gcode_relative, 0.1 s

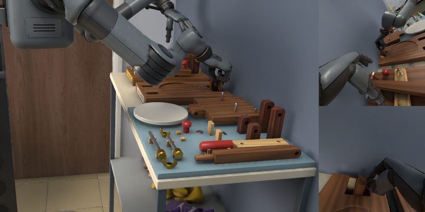R 685 -64 870, 25 22 -94, 87 -48 12, 0, tips 16 35 123, 24 55 124, 6 45 63, -14 42 57. L 652 235 980, 9 -19 -98, -39 90 -21, 96, tips 17 13 122, 29 -106 123, 6 -107 125, -18 -107 121. Base. Camera -91 -1167 1246, 41 85 -34, 91 -41 6

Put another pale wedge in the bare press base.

T1 G91 G1 X1.0 Y0.2 Z-2.7 A-0.6 B-0.1 C0.1 S0.0
